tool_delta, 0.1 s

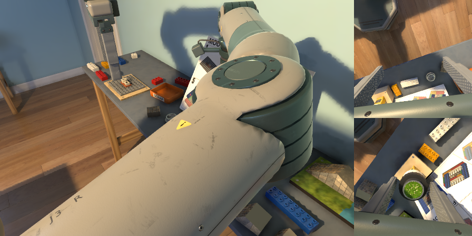R 117 399 530, 0 100 0, 39 0 92, 70. L -194 261 627, 0 100 0, -38 0 93, 128. Camera 559, -4 58 81, 100 6 0

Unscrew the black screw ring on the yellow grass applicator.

R503499500500500499490 L500500500500500500500
